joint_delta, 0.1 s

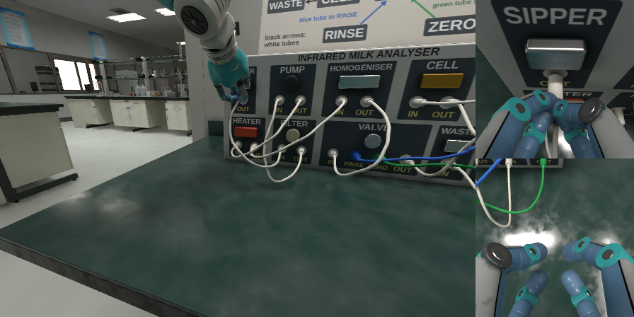R joints 78 102 -58 131 -97 69 10, 449 -368 224, 57 0 -82, -57 -71 -40, 22, tips 0 -18 123, 18 0 123, 0 18 123, -18 0 123. L joints 121 50 -121 100 -126 45 56, 644 192 187, 79 2 -61, 45 -69 56, 0, tips 0 1 121, 6 0 124, 0 -8 122, -8 0 122. Torso joints 345. Base. Head 19 19. Camera 166 30 197, 89 31 -33, 32 -95 0

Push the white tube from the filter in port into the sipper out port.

R500500500500500500500501t500500500i500500500m500500500r500500500 L498497501493503498496500t500482486i468500471m500527477r528500477
